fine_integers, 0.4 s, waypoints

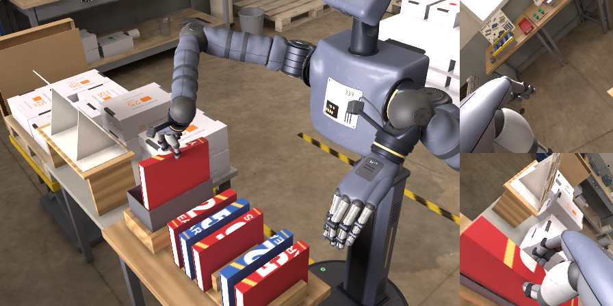R 494 -335 300, -12 0 -99, 4 -100 -1, 28, tips 15 26 124, 24 68 125, 7 69 126, -11 43 56, -22 42 51. L 514 372 525, 0 0 -100, -100 0 0, 96, tips 15 12 123, 21 -106 124, 4 -106 125, -13 -107 122, -28 -104 102. Camera 1057 779 1142, -47 -67 -57, -80 60 -6
49408,-33461,29975,-31289,-693,1807,2776,1548,2566,12407,2397,6831,12513,697,6852,12562,-1052,4306,5607,-2218,4195,5106,51396,37236,52459,22214,-22209,-36,9600,1504,1197,12309,2110,-10566,12424,401,-10619,12530,-1255,-10690,12154,-2814,-10437,10222

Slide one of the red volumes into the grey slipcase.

50455,-32762,25485,-31025,-698,438,1293,1809,5863,11107,2172,5104,11938,546,5168,11804,-1026,4297,5580,-2167,4148,5135,51245,37305,52527,22214,-22214,-5,9600,1503,1197,12309,2110,-10565,12424,401,-10619,12530,-1255,-10690,12154,-2815,-10436,10222
